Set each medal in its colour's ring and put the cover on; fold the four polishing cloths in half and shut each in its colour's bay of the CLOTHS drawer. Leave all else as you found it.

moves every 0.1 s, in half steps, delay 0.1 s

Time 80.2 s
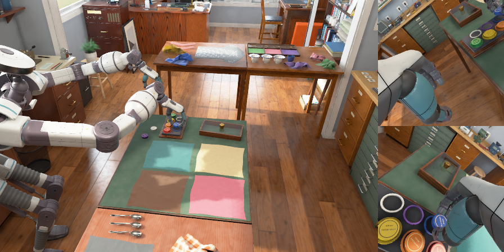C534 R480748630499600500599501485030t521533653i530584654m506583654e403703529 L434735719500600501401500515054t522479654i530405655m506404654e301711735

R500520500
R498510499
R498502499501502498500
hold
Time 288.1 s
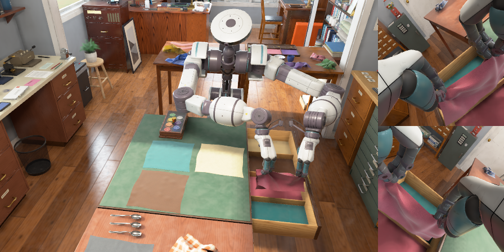C534 R590740515500600499504499400000t519557650i531567654m506569653e493696607 L629740510499600499531501595000t522442649i529431654m506434652e703700628

hold
hold
hold
hold
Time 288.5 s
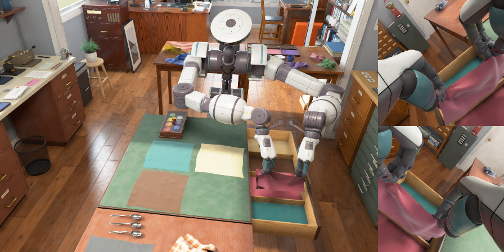C534 R590740515500600499504499400000t519557650i531567654m506569653e492689606 L629740510499600499531501595000t522442649i529431654m506434652e703700628

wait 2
R500508500 L500508500
R499518498 L499518498
R499524498 L501526497
R502526499 L501528497
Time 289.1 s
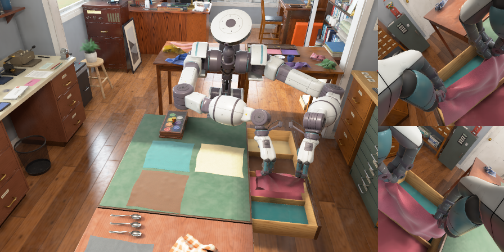C534 R590742515500600499504499400000t519557650i531567654m506569653e492691606 L629742510499600499531501595000t522442649i529431654m506434652e703701628

R503530501 L501530497
R503536503e501514502 L500532500
R501538504e499514503 L499534503
R499538504e502514499 L498536507
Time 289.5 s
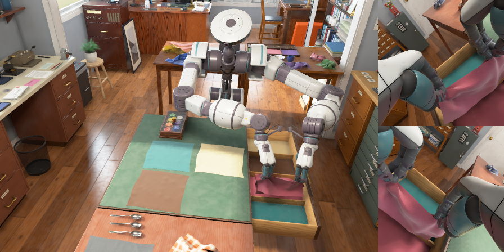C534 R591749515500600499504499400000t519557650i531567654m506569653e492694606 L629748510499600499531501595000t522442649i529431654m506434652e703703629

R499534509 L500534511
R500530513498500501500 L501532515498500501500
R502526518496500501500 L500526519496500499500
R502524525496500501500 L502524525496500499500
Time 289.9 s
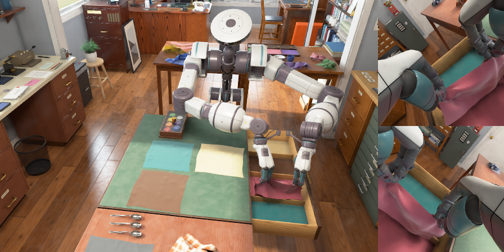C534 R591756517500600498504498400000t519557650i531567654m506569653e492697607 L629756512499600498531502595000t522442649i529431654m506434652e704706631

R502522529496500499500 L502522531494500502500
R500520530494500500500 L504524535494500502500e526498531
R502520531 L503522533
R505518532496500501500 L502522531496500501500
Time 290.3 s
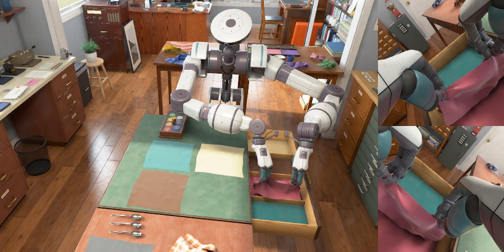C534 R591760523500600494504494400000t519557650i531567654m506569653e488701608 L630760518499600494531506595000t522442649i529431654m506434652e709707636

R502520531494500502500e489506504 L504524530494500502500
R504522530494500502500 L506524530494500500500
R504522530494500502500 L507522531494500500500
R505526532494500502500 L505522532494500502500
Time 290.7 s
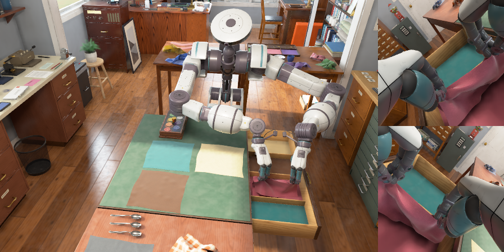C534 R592765529499600490504490401000t519557650i531567654m506569653e486702609 L631765524499599490530510595000t522442649i529431654m506434652e713707642

R504526530494500500500 L506524530494500502500
R506526528494500500500 L504524528494500500500
R504528528494500500500e495514504 L506528528494500500500
R504528528494500502500e497512503 L506526528494500502500
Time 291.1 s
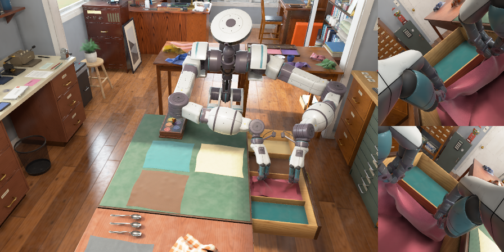C534 R593770535498599486504486401000t519557650i531567654m506568653e484707610 L632770530498599485530515594000t522442649i529431654m506434652e717707648

R504528528494500502500e497516503 L506526528494500502500
R504526528494500500500e497516503 L507526527492500501500
R504526528494500500500 L505526526494500500500
R503524527494500502500 L502522525494500500500
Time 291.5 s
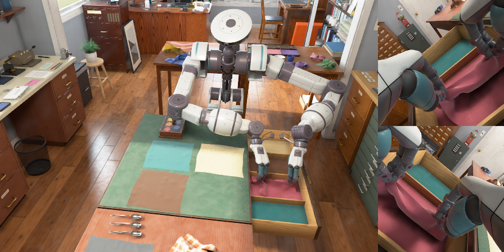C534 R594776541498598481505481402000t519557650i531567654m506568653e483710611 L633775536497598480530520593000t522442649i529431654m506434652e720708654

R502524523494500502500 L502522523
R503522520494500502500 L502524523496500501500
R502520518496500501500 L502520518496500501500
R502516516496500499500 L502516516496502501500
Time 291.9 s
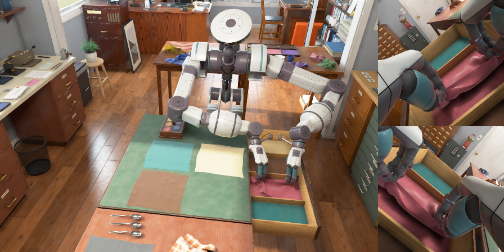C534 R594780546496597477505477403000t519557650i531567654m506568653e483713612 L633780541497597477530523593000t522442649i529431654m506434652e722709658

R500512513 L501510510496500501500
R501508508498500501500 L501508508
R501504504 L501504504497500499500
hold
